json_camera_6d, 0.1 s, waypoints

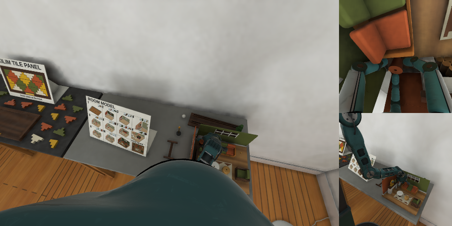R 211 185 920, -22 23 95, -84 44 -31, 42, tips 0 -29 152, 25 15 152, -25 14 152. Base. Camera 922, 0 -55 -83
{"arm": {"position": [0.211, 0.185, 0.920], "rotation": [0.488, 0.867, -0.102, -0.845, 0.440, -0.305], "gripper": 0.042, "thumb": [0.000, -0.029, 0.152], "index": [0.025, 0.015, 0.152], "middle": [-0.025, 0.014, 0.152]}, "base": [0.000, 0.000, 0.000]}

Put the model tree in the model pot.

{"arm": {"position": [0.221, 0.171, 0.882], "rotation": [0.488, 0.867, -0.102, -0.845, 0.439, -0.306], "gripper": 0.043, "thumb": [0.000, -0.030, 0.152], "index": [0.026, 0.015, 0.152], "middle": [-0.026, 0.015, 0.152]}, "base": [0.000, 0.000, 0.000]}
